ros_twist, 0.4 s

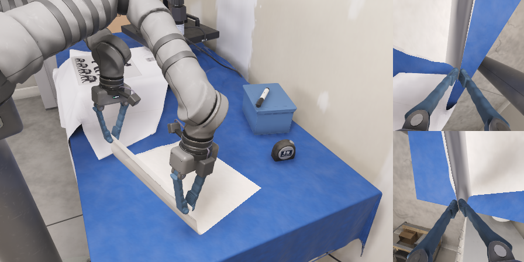R 307 -438 121, -18 1 -98, 98 -3 -18, 1. L 317 -93 122, -18 0 -98, -98 3 18, 1. Camera 7 -785 664, 56 59 -59, 73 -69 1

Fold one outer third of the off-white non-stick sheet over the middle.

right_twist: {linear: {x: 0.050, y: -0.001, z: -0.002}, angular: {x: -0.01, y: 0.24, z: 0.00}}
right_gripper: {position: 0.000}
left_twist: {linear: {x: 0.051, y: -0.001, z: -0.001}, angular: {x: 0.01, y: 0.23, z: 0.01}}
left_gripper: {position: 0.000}
